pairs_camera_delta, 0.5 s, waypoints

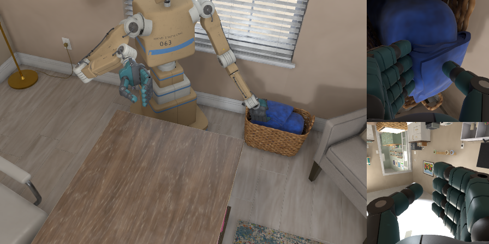R -186 -108 1466, 28 79 -55, 96 -21 20, 17, tips 0 -23 180, 43 20 184, 14 20 184, -14 20 184, -43 20 184. L 580 -72 2516, 50 23 83, 27 -96 10, 54, tips 0 41 180, 43 -39 184, 14 -39 184, -14 -39 184, -43 -39 184. Camera 2145, 0 -68 -73

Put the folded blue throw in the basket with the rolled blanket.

R: position x=+0 y=-1 z=+0 rotation rx=-0.4 ry=+0.4 rz=-0.1 grip=+1 thumb thumb_x=+0 thumb_y=-1 thumb_z=+0 index index_x=+0 index_y=-1 index_z=+0 middle middle_x=+0 middle_y=+0 middle_z=+0 ring ring_x=+0 ring_y=+1 ring_z=+0 little little_x=+0 little_y=-1 little_z=+0 | L: position x=-2 y=+1 z=-11 rotation rx=-3.2 ry=-1.8 rz=+1.7 grip=+1 thumb thumb_x=+0 thumb_y=+0 thumb_z=+0 index index_x=+0 index_y=+0 index_z=+0 middle middle_x=+0 middle_y=+0 middle_z=+0 ring ring_x=+0 ring_y=+0 ring_z=+0 little little_x=+0 little_y=+0 little_z=+0
